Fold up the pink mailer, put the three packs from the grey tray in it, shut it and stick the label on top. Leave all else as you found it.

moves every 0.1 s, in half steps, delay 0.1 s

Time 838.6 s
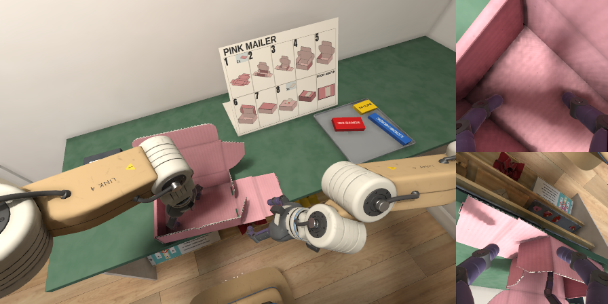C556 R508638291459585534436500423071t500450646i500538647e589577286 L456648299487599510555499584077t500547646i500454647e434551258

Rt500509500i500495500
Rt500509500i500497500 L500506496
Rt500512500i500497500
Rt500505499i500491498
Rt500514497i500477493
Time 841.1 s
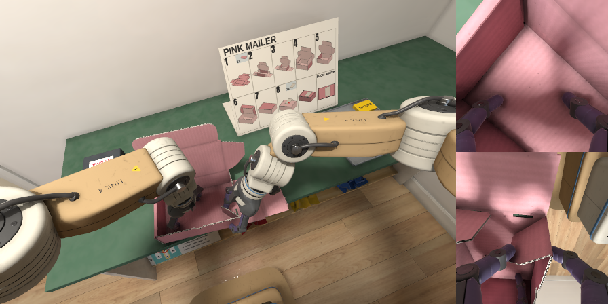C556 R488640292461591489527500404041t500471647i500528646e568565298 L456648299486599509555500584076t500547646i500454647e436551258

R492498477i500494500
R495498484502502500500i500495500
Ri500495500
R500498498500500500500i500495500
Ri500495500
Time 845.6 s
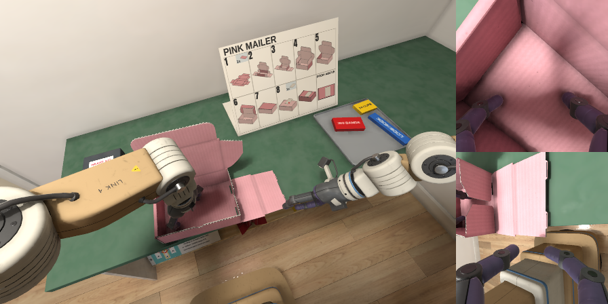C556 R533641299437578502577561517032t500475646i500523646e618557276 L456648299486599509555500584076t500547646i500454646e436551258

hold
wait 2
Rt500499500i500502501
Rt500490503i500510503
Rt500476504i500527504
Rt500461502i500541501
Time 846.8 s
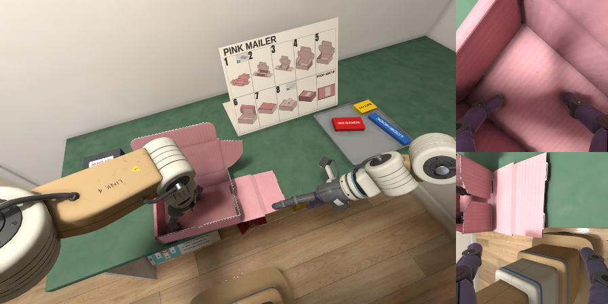C556 R533642299437578502576561520126t500426646i500572647e618556276 L456648299486599509555500584076t500547646i500454646e436551258

Rt500501500i500500499
Rt500513500i500488500
hold
Rt500511500i500489500
Rt500507500i500489500
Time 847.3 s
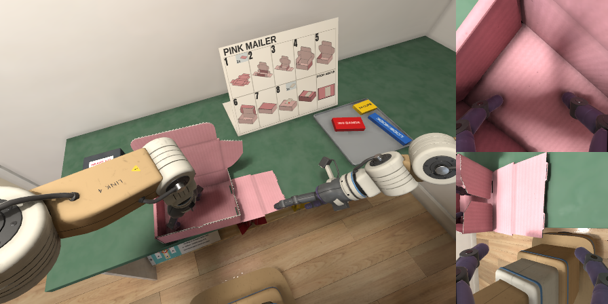C556 R533642299437578502576561520109t500437646i500563647e618556276 L456648299486599509555500584076t500547646i500454646e436551258

Rt500506500i500489500
Rt500505500i500489500
Rt500505500i500489500
Rt500507500i500489496
Rt500508500i500489492
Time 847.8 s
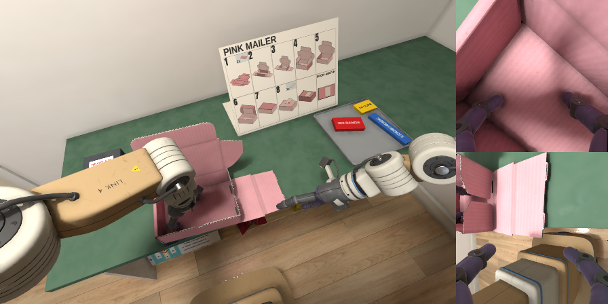C556 R533642299437578502576561520085t500446646i500547647e618556276 L456648299486599509555500584076t500547646i500454646e436551258

Rt500508500i500488486
Rt500508497i500489487
Rt500508494i500489491 Li500495502
Rt500508491i500497496
Rt500510488i500498499
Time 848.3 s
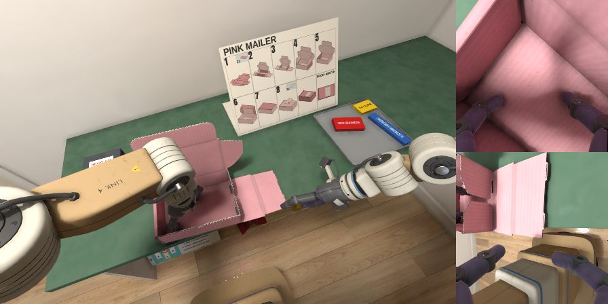C556 R533642299437578502576561520054t500459642i500529631e618556276 L456648299486599509555500584076t500547646i500454647e436551258

Rt500511489i500498500 Li500494501
Rt500509493i500497500
Rt500505499i500499500
Rt500499504i500491497
Rt500495502i500499500 Li500494500
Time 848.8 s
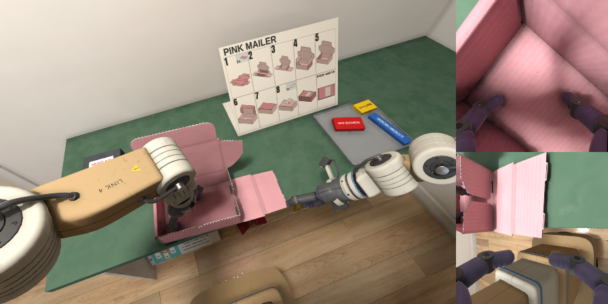C556 R533642299437578502576561520039t500472631i500527631e618556276 L456648299486599509555500584076t500547646i500454647e436551258

Rt500499498
Rt500502496
hold
Rt500503499
R500498498
R492510503t500502500
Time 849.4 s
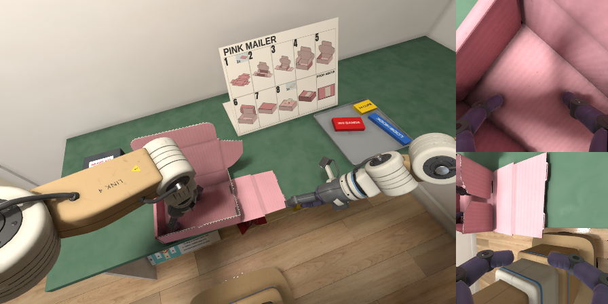C556 R533642299437578502576561520037t500472630i500526631e618556276 L456648299486599509555500584077t500547646i500454646e436551258

R481528508500500502500
R473536508
R468536507
R466528503
R468512497 Li500495501
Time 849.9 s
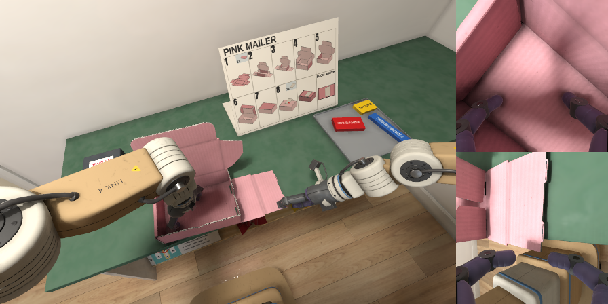C556 R528649301436577502576562520036t500473630i500526631e613562279 L456648299486599509555500584077t500547646i500454646e436551258

R467498495
R469488495
R478480496
R486472497
R488468505
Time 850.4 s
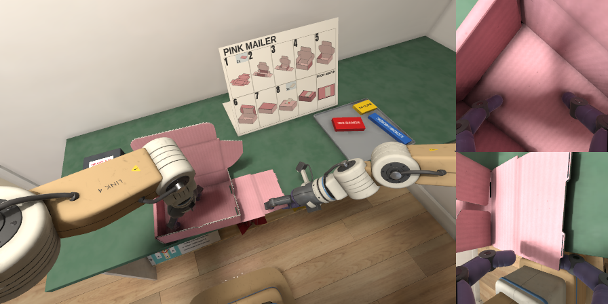C556 R520649301436577502576562520036t500473630i500526631e608565282 L456648299486599509555500584077t500547646i500454646e436551258

R485470513502500498500
R481470518502500496500
R478470522501500494500
R483476517
hold
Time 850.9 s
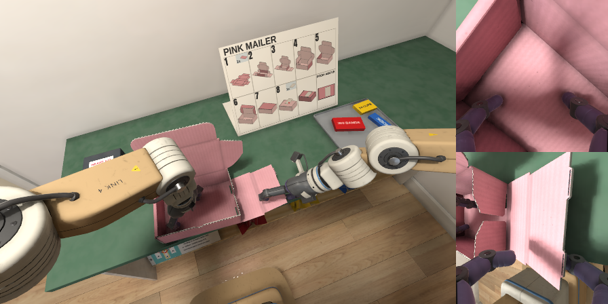C556 R516642305438579503577560520037t500473630i500527631e606562285 L456648299486599509555500584077t500547646i500454646e436551258

hold
R500498498t500501500i500499499
R504498502499500506500t500511500
R508498503495500514500t500504498i500493497
R510500505496500518500t500508496i500483493
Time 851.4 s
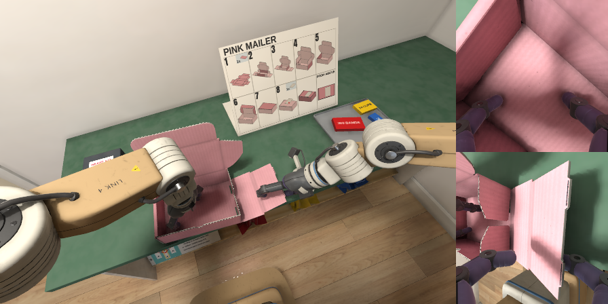C556 R516641306437578503577561520034t500476630i500527631e606562286 L456648299486599509555500584077t500547646i500454646e436551258

R510498505497500516500t500509493i500476487
R506496503499500510500t500511494i500478488
R502496500t500511496i500483492
Rt500509498i500489497
R500498498500500500500t500510497i500489497
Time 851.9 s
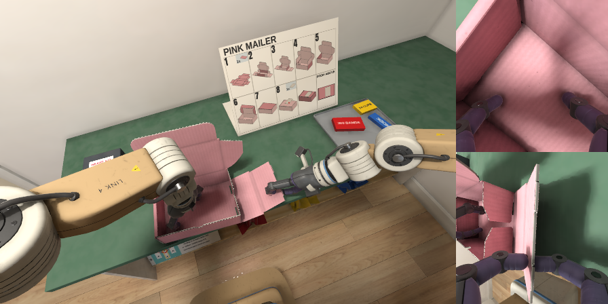C556 R518641308429570501569570518002t500488624i500506622e609563283 L456648299486599509555500584077t500547646i500454646e436551258

Rt500509497i500489497
Rt500507498i500492498
Rt500504499i500495500
Rt500504498i500493498 Li500496501
Rt500505498i500492497
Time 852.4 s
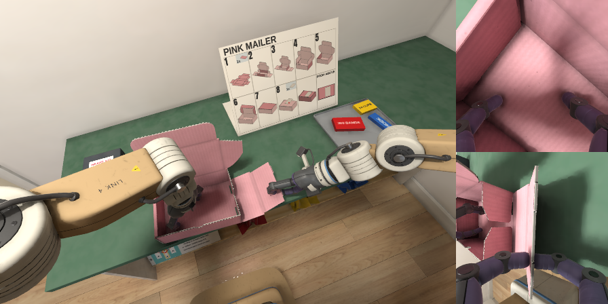C556 R518641308429570501569570518000t500490627i500506626e609563283 L456648299486599509555500584077t500547646i500454646e436551258

Rt500507497i500490495
hold
hold
hold
R483494493508500475500 L500508496501500494500
